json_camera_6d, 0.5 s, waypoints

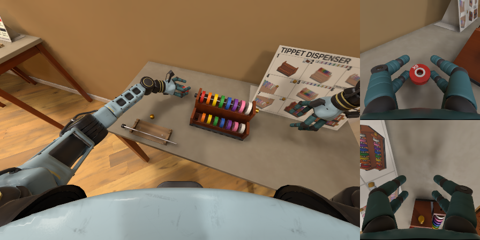R 501 -3 513, -13 39 91, -33 85 -41, 52, tips 18 -34 131, 19 34 131, -19 33 131, -19 -34 131. L 28 -186 683, 85 -12 51, 40 78 -48, 40, tips 19 28 131, 19 -28 131, -19 -29 131, -19 28 131. Base. Head 0 58. Camera 540, 0 -53 -85
{"right": {"position": [0.501, -0.003, 0.513], "rotation": [0.936, 0.352, -0.014, -0.326, 0.852, -0.410], "gripper": 0.052, "thumb": [0.018, -0.034, 0.131], "index": [0.019, 0.034, 0.131], "middle": [-0.019, 0.033, 0.131], "ring": [-0.019, -0.034, 0.131]}, "left": {"position": [0.028, -0.186, 0.683], "rotation": [0.343, -0.616, -0.709, 0.398, 0.779, -0.484], "gripper": 0.040, "thumb": [0.019, 0.028, 0.131], "index": [0.019, -0.028, 0.131], "middle": [-0.019, -0.029, 0.131], "ring": [-0.019, 0.028, 0.131]}, "base": [0.000, 0.000, 0.000], "head": [0.001, 1.014]}

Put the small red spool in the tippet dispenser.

{"right": {"position": [0.518, 0.000, 0.511], "rotation": [0.929, 0.369, -0.030, -0.349, 0.844, -0.407], "gripper": 0.053, "thumb": [0.019, -0.034, 0.131], "index": [0.019, 0.035, 0.130], "middle": [-0.019, 0.034, 0.131], "ring": [-0.019, -0.034, 0.131]}, "left": {"position": [0.028, -0.186, 0.683], "rotation": [0.343, -0.616, -0.709, 0.398, 0.779, -0.485], "gripper": 0.040, "thumb": [0.019, 0.028, 0.132], "index": [0.019, -0.028, 0.131], "middle": [-0.019, -0.021, 0.130], "ring": [-0.019, 0.021, 0.130]}, "base": [-0.009, 0.006, 0.021], "head": [0.001, 1.014]}
